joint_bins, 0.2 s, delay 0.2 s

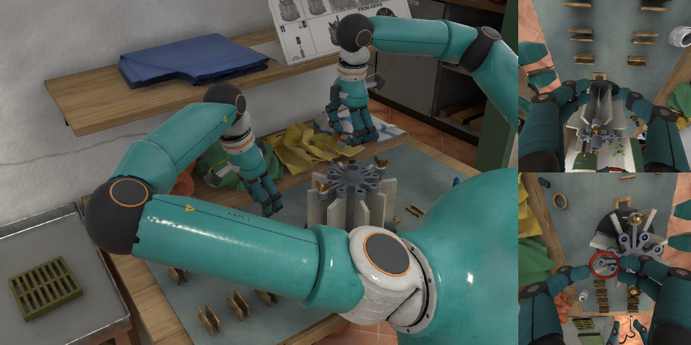R joints 131 51 -67 98 109 -102 -97, 464 -43 244, 6 0 -100, -100 6 -6, 35, tips 0 -27 129, 12 26 131, -12 24 131. L joints 138 90 -92 119 -58 78 55, 425 199 197, 0 -25 -97, 100 -1 0, 40, tips 0 29 146, 12 -28 146, -12 -28 146. Torso joints 380. Base. Camera -257 574 753, 74 -41 -53, -51 -86 -6

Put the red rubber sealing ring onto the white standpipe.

126 124 129 137 130 132 137 62 128 128 128 128 128 128 128 128 128 128 128 128 128 128 128 128 81 128 128 128 128 128 128 128 128 128 128 128 128 128
